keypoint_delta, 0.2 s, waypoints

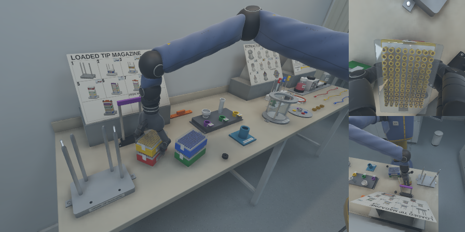R -75 497 578, 0 100 0, -89 1 46, 76, tips 0 -51 176, 15 47 178, -15 48 178. Base. Camera 542, 2 50 86, 100 -4 0

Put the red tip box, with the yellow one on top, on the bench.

R499498500488501507513501494t500507500i500495500m500495500 B500500500
